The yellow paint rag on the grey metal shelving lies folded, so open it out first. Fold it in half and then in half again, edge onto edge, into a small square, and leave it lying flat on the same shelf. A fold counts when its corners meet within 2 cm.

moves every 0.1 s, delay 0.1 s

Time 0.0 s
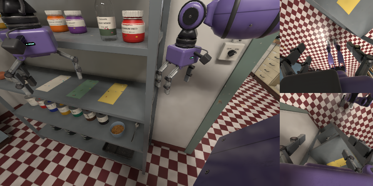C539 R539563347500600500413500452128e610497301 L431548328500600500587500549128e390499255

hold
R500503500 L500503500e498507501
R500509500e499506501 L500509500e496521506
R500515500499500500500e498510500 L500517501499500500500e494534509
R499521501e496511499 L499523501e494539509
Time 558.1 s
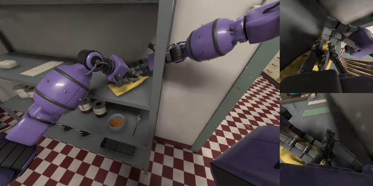C539 R492566391414544526542531585000e590497316 L494569378558557558562423514012e419569277

hold
hold
hold
hold
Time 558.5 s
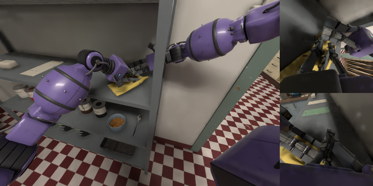C539 R492566391414544526542531585000e590497316 L494569378558557558562423514012e419569277

hold
hold
hold
hold
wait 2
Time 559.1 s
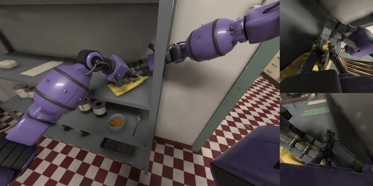C539 R492566391414544526542531585000e590497316 L494569378558557558562423514012e419569277

hold
hold
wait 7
L502501500
hold
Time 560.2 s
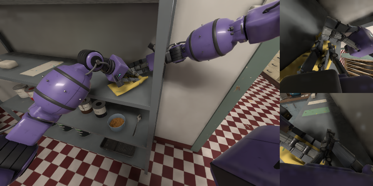C539 R492566391414544526542531585000e590497316 L494569378558557558562423514012e419569277

hold
hold
hold
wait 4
L497494499500499500500
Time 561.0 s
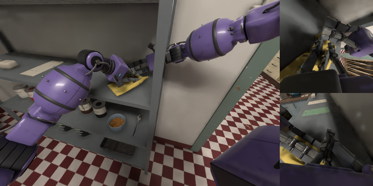C539 R492566391414544526542531585000e590497316 L494569377558557558562423514012e419569277

L492487497500497500500
L486481494500494500500
L482481491499493500500
L478485488497492499500e487496493
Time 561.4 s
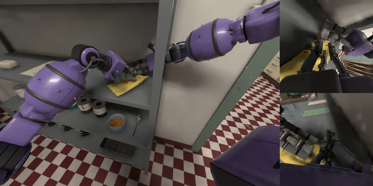C539 R492565391414544526542531585000e590498316 L489562375553558562561423519014e415567275

L475491487496491499503e487499491
L474495486496491499500
L473497485495491499504
L473497485495490499500
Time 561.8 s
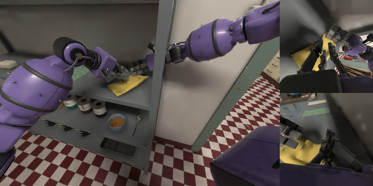C539 R492566391414544526542531585000e590498316 L477559368545561565556424532014e408567270

L473497486495490499505
L473498485494490499500
L474498485495491499500
L477498487496492499500e490500491
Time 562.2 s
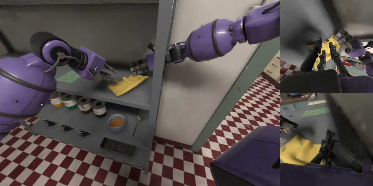C539 R492566391414544526542531585000e590498316 L465557361536565567549426546019e401565265

L481499490496493499500
L489499495497496499500
hold
hold
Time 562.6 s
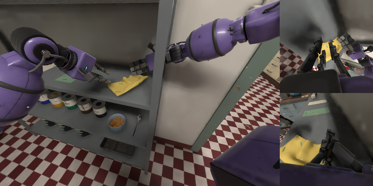C539 R492565391414544526542531585000e590498316 L460557359533567567544427552019e399565263

hold
hold
hold
hold
L500500500
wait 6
L501506507499499500500
L503512513
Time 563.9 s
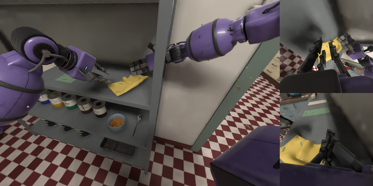C539 R492565391414544526542531585000e590498316 L460557360532568566544427552019e400565264

L504516515498499499500
L502517514
L502518509499499499500
L501517504
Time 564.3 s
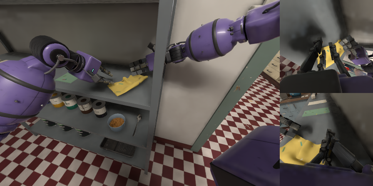C539 R492565391414544526542531585000e590498316 L462565365532569565543428555019e402567265

L500512502
L500508501
L500507500
L500506500
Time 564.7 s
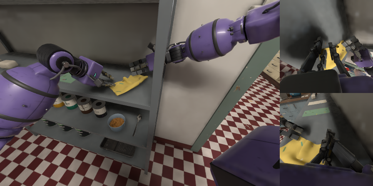C539 R492565391414544526542531585000e590498316 L462569366532569565542428555017e403569264

hold
hold
L499502500
L498502499
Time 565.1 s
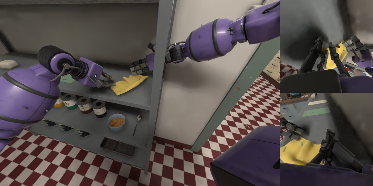C539 R492565391414544526542531585000e590498316 L462569366532569565542428555016e402570264

L497501497
L496501496
L496501496
L496501497
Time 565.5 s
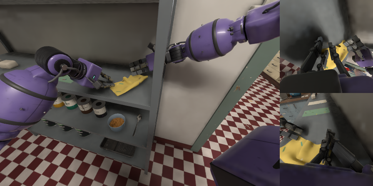C539 R492565391414544526542531585000e590498316 L460569364532569565542428555016e401570263

L496501497
L497501497
L497501498
L498501499
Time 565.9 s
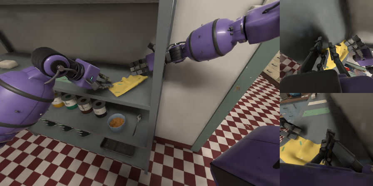C539 R492565391414544526542531585000e590498316 L459569363532569565542428555016e400570261

hold
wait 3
L500500500
hold
hold
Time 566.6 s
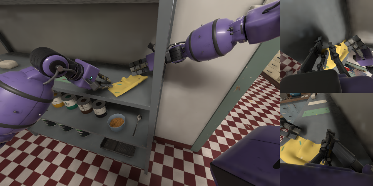C539 R492565391414544526542531585000e590498316 L459569362532569565542428555016e400570261

hold
hold
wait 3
R498496502
R495491504e492492500
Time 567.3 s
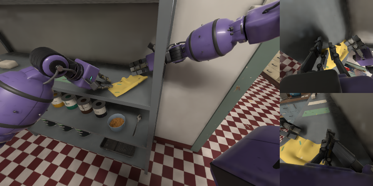C539 R491565391414544526542531585000e590497316 L459569362532569565542428555016e400570261

R492488506 L499501500
R490487507
R491489507
R492490507
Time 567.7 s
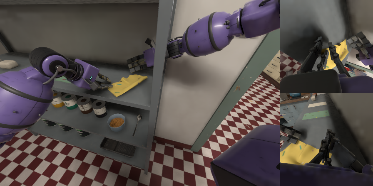C539 R488560394414544526542531585000e584494317 L459569362532569565542428555016e400570261

R495494504
L500501500
hold
hold
hold
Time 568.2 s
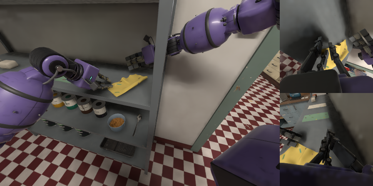C539 R487558395414544526542531585000e583493317 L459569362532569565542428555016e400570261

hold
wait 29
R501503495500501500500
R501505490 L500502500
R502507488500501500500
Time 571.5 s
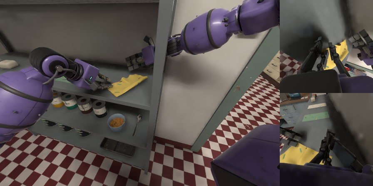C539 R487559393414544527543531585000e585493316 L459570362532569565542428555016e400570261

R502508489
R502510492 L501501501
R501511495
R500509497
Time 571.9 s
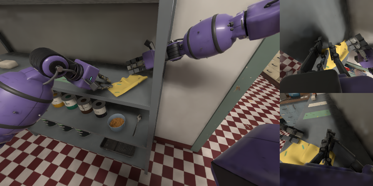C539 R488563389415544528543531585000e589496316 L459570362532569565542428555016e400570261

R500506499
R500504500
R500503501
hold
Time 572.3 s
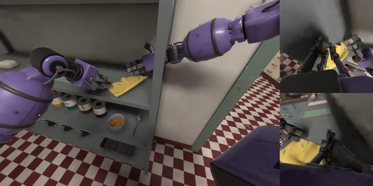C539 R487565389415544528543531585000e589497316 L459570362532569565542428555016e400570261

hold
L500501500500499500500
R500501502 L500501499
R500501503 L499501498500498500500
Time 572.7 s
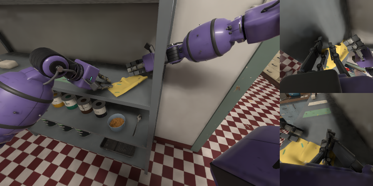C539 R488565389415544528543531585000e589497316 L459570362532569566542428555016e400570261

R499501503 L499501498500498500500
R498501503 L499501498500498500500
R498500504 L498501497500497500500
R498500504 L498501497500497500500
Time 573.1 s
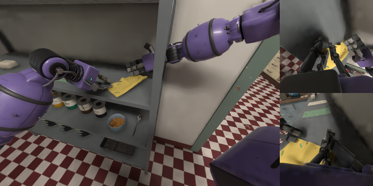C539 R487565390415544528543531585000e587497317 L458570361529568567540428557016e399571260

R498501504 L498501497500497500500
R498501504 L499501497500497500500
R497501505 L499501497500497500500e502504499
R497500505 L499501497500497500500
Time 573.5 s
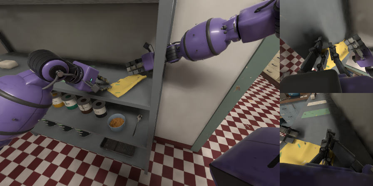C539 R486565392415544528543531585000e585497318 L457570359526568569537427558016e399572259

R497501504 L499501497499498500500
R497501504 L498501496499497501500
R497500505 L498500496500497501500
R497500505 L499500497500498500500
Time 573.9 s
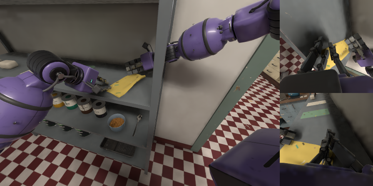C539 R485565394415544528543531585000e583497319 L457570358523568569535428560016e399573259

R497500504 L499501498500498500500
R498500504 L499501497500498500500
R498500503 L499501497500498500500
R499500502
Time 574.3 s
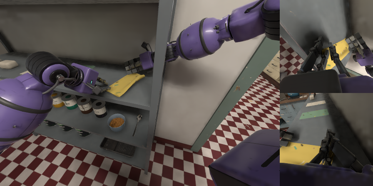C539 R484565395415544528543531585000e581497320 L456570357521568570533427561016e399573258

hold
hold
hold
hold
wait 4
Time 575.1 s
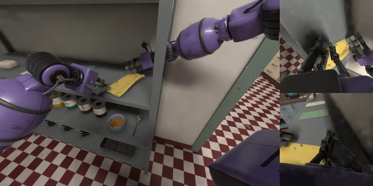C539 R484565395415544528543531585000e581497320 L456570357520568570532427561016e399573258

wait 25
R499501500 L500500500499499500500
R497501501 L499500499
R496501501 L499500499500499500500
R495500501 L499501498500498500500
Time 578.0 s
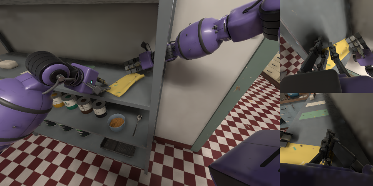C539 R483566396415544528543531585000e580497320 L456570356520568570531428562016e399573258

R494500501 L499501498500498500500
R493501502 L499501498500498500500
R492500502 L498501498500497500500
R492500502 L498501497500497501500
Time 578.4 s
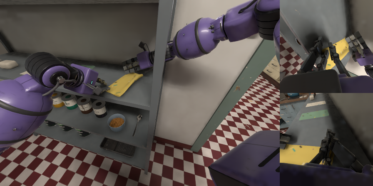C539 R480565396415544528543531585000e578497321 L456570355517568571529427562016e399573258

R492501501 L498500497500497501500
R492501501 L499500498500497500500
R492500501 L499500498499498500500
R493500501 L499501498499498500500
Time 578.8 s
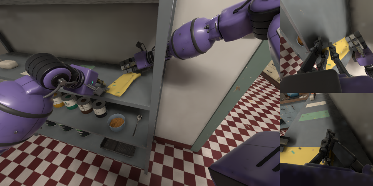C539 R476565396415544528543531585000e575497322 L455570354514568572527428564016e399573258

R494501501 L499501498500498500500
R495500501 L499501498500498500500
R497500501
R498499500500501500500
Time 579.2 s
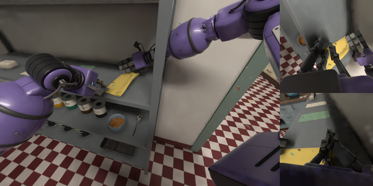C539 R474565397415544528543531585000e574497323 L455570353512568572525428564016e399574258

R501493499498502501500
R505486498495504503500
R508482496491507505500
R509483494488509506510
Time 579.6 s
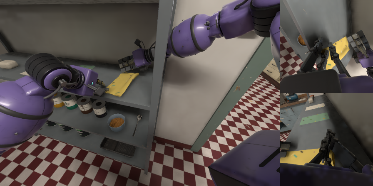C539 R476560396415543530547539579000e577495320 L455570353512568572525428565016e399573258

R508489493486509506507
R506496494485508506508e505493494
R505500494485508506500e503494495
R504501493485508506510
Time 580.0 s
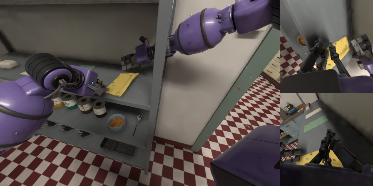C539 R479557393415542532552559561001e581491317 L455570353512568572525428565016e399573258

R505501493486508506500
R505500493486507506503
R505501493485507506500
R504501493485508506507
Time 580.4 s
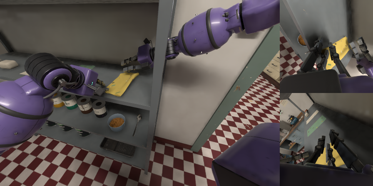C539 R482557389415541533552576540013e584491315 L455570353512568572525428565016e399573258

R504502493485508506500
R504501493486508506503
R505501493486508506500
R505501492485508506503
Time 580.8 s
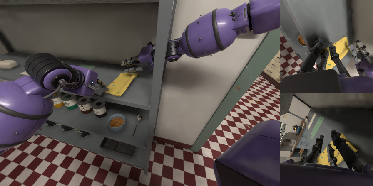C539 R484558386415540535548587515020e588491313 L455570353512568572525428565016e399573258

R505500493485508506500
R505501493486507506503
R504501494487507505500
R503501495489506504500
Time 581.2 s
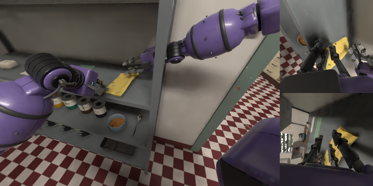C539 R486558383416541536540591490026e591490311 L455570353512568572525428565016e399573258

R501500497493503503500
R501501499
R500500500500500500500
hold
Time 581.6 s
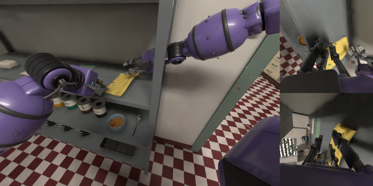C539 R486558382416541536537591483026e591490311 L455570353512568572525428565016e399573258

hold
L502493504
L504485509501502500497
L507481518503505500500
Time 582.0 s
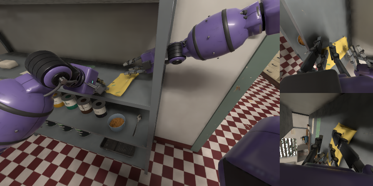C539 R486558382416541536537591484026e591490311 L456566356513568572527427563018e399571260

L509481525504508500495
L511484530504509500500
L513488532504509500497
L515494533504509499500e516496516
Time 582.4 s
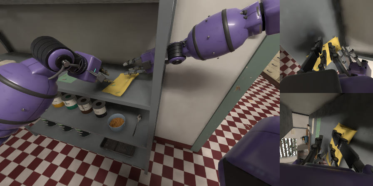C539 R486558382416541536537591484026e592490311 L460560368522565573534425557013e403566267

L516498533504508499500e518499516
L515500534504508499500e518497516
L515500534504508499500
L516501533504507499500
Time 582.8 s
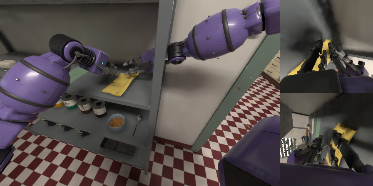C539 R486558382416541536537591484026e592490311 L467560383532561572539422549013e411564274

R500501501500500500497 L516503532504507499500
R501502503499502500500 L514509530503505500500
R502504505497503501496 L510516525502503500500
R502505505497503502500 L506518515
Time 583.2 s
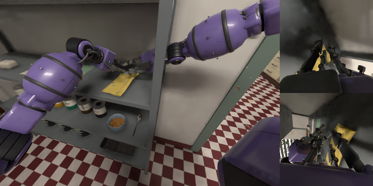C539 R487559383417541537536591481022e591491311 L473564395538558572542420542013e420562280

R501505505497504502500 L503517507
R502505505497504501500 L501513502
R502504504497503501500 L500509500
R501503503498502501500 L500508500
